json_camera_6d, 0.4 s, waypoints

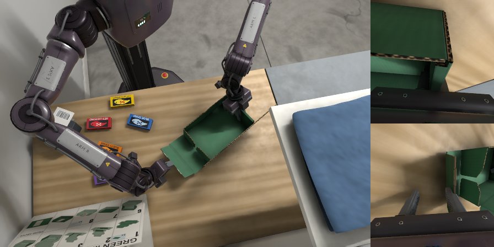R -67 170 1006, 43 -6 90, 64 -68 -35, 54. L 234 -29 1105, 31 64 71, 76 -61 22, 10. Base. Camera 1054, 1 -33 -94
{"right": {"position": [-0.067, 0.170, 1.006], "rotation": [-0.636, -0.730, 0.251, 0.641, -0.681, -0.354], "gripper": 0.054}, "left": {"position": [0.234, -0.029, 1.105], "rotation": [-0.573, -0.468, 0.673, 0.758, -0.614, 0.219], "gripper": 0.010}, "base": [0.000, 0.000, 0.000]}

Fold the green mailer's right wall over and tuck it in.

{"right": {"position": [-0.048, 0.154, 1.004], "rotation": [-0.633, -0.725, 0.271, 0.685, -0.688, -0.241], "gripper": 0.054}, "left": {"position": [0.234, -0.025, 1.114], "rotation": [-0.569, -0.452, 0.687, 0.755, -0.619, 0.218], "gripper": 0.009}, "base": [0.000, 0.000, 0.000]}
